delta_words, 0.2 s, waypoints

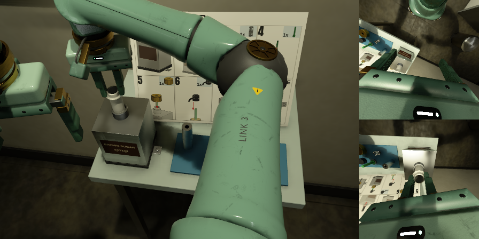R -167 463 437, 0 100 0, -100 0 -10, 25. L -232 359 250, 0 100 0, -99 0 -10, 110. Camera 696, -4 79 61, 100 6 0

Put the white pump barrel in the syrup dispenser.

R down 16 tipaway 0 close 25 L right 1
